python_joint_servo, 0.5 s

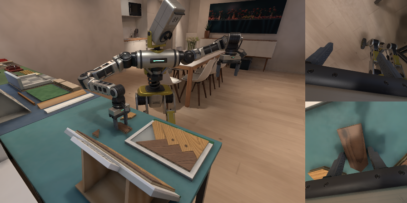R joints 58 57 -66 108 -107 92 4, 415 -266 21, 0 0 -100, 68 -74 0, 57. L joints 21 107 -2 118 114 -100 27, 297 396 250, 0 0 -100, 0 -100 0, 110. Torso joints 379. Base. Camera 1177 -189 531, -89 12 -44, 14 99 -1
right.servo_j([1.009, 0.999, -1.147, 1.887, -1.871, 1.603, 0.078])
right.gripper.move(0.057)
left.servo_j([0.373, 1.876, -0.030, 2.061, 1.995, -1.738, 0.464])
left.gripper.move(0.110)
torso.move(0.379)
base.move(0.000, 0.000, 0.000)

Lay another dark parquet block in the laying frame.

right.servo_j([1.062, 0.983, -1.126, 1.894, -1.837, 1.666, 0.068])
right.gripper.move(0.044)
